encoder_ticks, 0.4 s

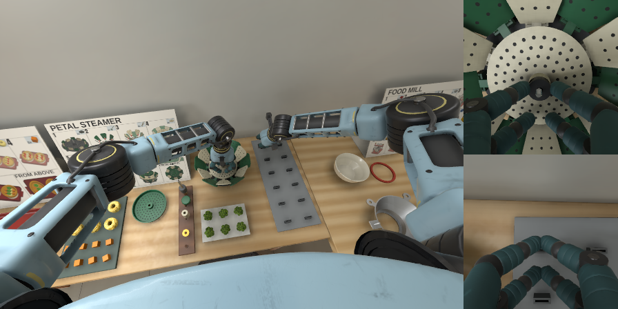R joints 80 39 -120 84 -124 39 -23, 570 -229 67, 42 2 -91, 4 -100 0, 0, tips 18 -5 131, 19 6 132, -19 6 131, -19 -5 131. L joints 65 1 -95 59 -109 74 -35, 474 -30 68, -2 1 -100, -13 -99 0, 18, tips 19 16 131, 19 -18 131, -19 -14 130, -19 13 130. Torso joints 838. Base. Head -9 57. Camera 124 -12 705, 53 -8 -84, -15 -99 0
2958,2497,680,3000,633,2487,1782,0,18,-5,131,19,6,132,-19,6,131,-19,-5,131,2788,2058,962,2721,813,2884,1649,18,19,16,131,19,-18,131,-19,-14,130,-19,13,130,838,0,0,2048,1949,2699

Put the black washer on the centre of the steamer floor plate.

2958,2497,680,3000,633,2487,1782,0,18,1,128,19,-4,127,-19,-3,127,-19,4,127,2786,2057,960,2719,811,2881,1648,3,19,13,130,19,-13,130,-19,-14,130,-19,13,130,839,0,0,2048,1950,2699
